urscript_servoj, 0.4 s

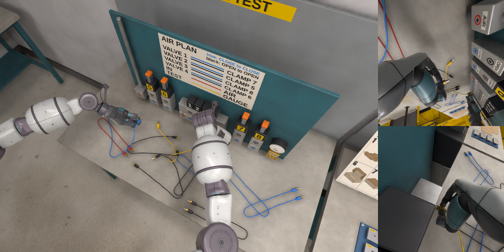R joints 111 26 -79 64 59 -94 132, 965 -187 868, 21 33 -92, 0 -94 -34, 0, tips 24 44 133, 27 70 136, 9 56 78. L joints 102 54 -78 86 123 -54 117, 838 172 921, 21 -98 -3, 0 -3 100, 0, tips 25 -43 133, 27 -69 136, 9 -55 79. Torso joints 376. Base. Camera 468 -347 1949, 40 25 -88, 49 -87 -3
servoj([1.9335, 0.4478, -1.3761, 1.1107, 1.0217, -1.6412, 2.2995]) # right
rq_move(255) # right
set_thumb([0.024, 0.044, 0.133]) # right
set_index([0.027, 0.070, 0.136]) # right
set_middle([0.009, 0.056, 0.078]) # right
servoj([1.7806, 0.9459, -1.3547, 1.5073, 2.1457, -0.9444, 2.0467]) # left
rq_move(255) # left
set_thumb([0.025, -0.043, 0.133]) # left
set_index([0.027, -0.069, 0.136]) # left
set_middle([0.009, -0.055, 0.079]) # left
set_torso([0.376])
set_base([0.000, 0.000, 0.0000])

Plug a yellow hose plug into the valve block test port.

servoj([1.9339, 0.4444, -1.3761, 1.1037, 1.0197, -1.6379, 2.2962]) # right
set_thumb([0.026, 0.052, 0.130]) # right
set_index([0.029, 0.062, 0.132]) # right
set_middle([0.009, 0.056, 0.079]) # right
servoj([1.7804, 0.9453, -1.3547, 1.5063, 2.1459, -0.9447, 2.0463]) # left
set_thumb([0.026, -0.047, 0.131]) # left
set_index([0.028, -0.065, 0.134]) # left
set_base([0.000, 0.000, 0.0001])
